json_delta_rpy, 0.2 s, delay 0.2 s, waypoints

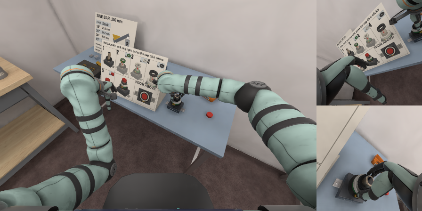R 544 -102 947, 0 -1 -100, 64 -77 0, 49, tips 13 9 104, 18 70 105, 3 70 106. L 432 194 1064, 0 0 -100, -100 0 0, 81, tips 13 10 103, 18 -89 104, 3 -90 105. Base. Head 0 50. Camera 91 0 1463, 61 0 -79, 0 -100 0

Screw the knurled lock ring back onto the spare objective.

{"right": {"position": {"x": 0.1, "y": -0.3, "z": 0.0}, "rotation": {"roll": 0.2, "pitch": 0.0, "yaw": 7.0}, "thumb": {"thumb_x": -1.0, "thumb_y": 0.0, "thumb_z": 0.0}, "index": {"index_x": -0.2, "index_y": -0.7, "index_z": 0.0}, "middle": {"middle_x": 0.1, "middle_y": 1.0, "middle_z": 0.0}}, "left": {"position": {"x": 0.0, "y": -0.3, "z": 0.1}}, "base": {"forward": -0.1, "left": 0.0, "turn_left": 0.0}, "head": {"pan": 0.5, "tilt": -0.2}}
